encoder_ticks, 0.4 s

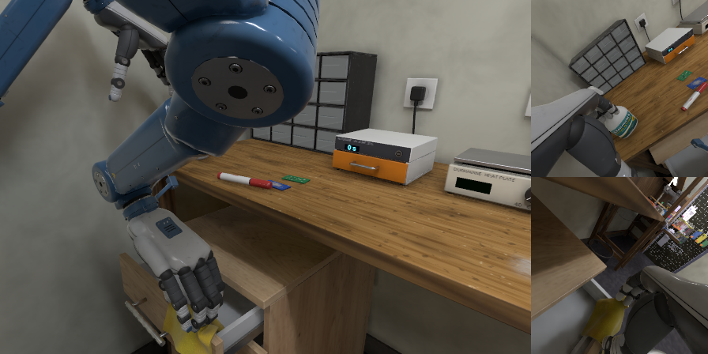R joints 54 2 -112 76 -132 101 -12, 527 19 604, 1 -3 -100, 22 -97 3, 79, tips 21 16 176, 30 116 178, 5 116 177, -18 117 173, -39 121 155. L joints 14 17 1 130 16 -105 11, 626 302 987, 0 0 -100, -100 0 0, 136, tips 21 15 175, 30 -148 177, 6 -149 178, -18 -150 173, -40 -147 146. Torso joints 445. Camera 259 -437 1029, 69 66 -31, 69 -72 2
2668,2068,773,2918,551,3198,1917,79,21,16,176,30,116,178,5,116,177,-18,117,173,-39,121,155,2203,2242,2056,3529,2235,853,2170,136,21,15,175,30,-148,177,6,-149,178,-18,-150,173,-40,-147,146,445

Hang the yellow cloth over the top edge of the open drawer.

2669,2069,773,2922,552,3200,1918,83,21,14,176,30,118,178,5,119,178,-18,120,172,-39,123,155,2202,2242,2056,3529,2235,853,2170,136,21,15,175,30,-148,177,6,-149,178,-18,-150,173,-40,-147,146,445
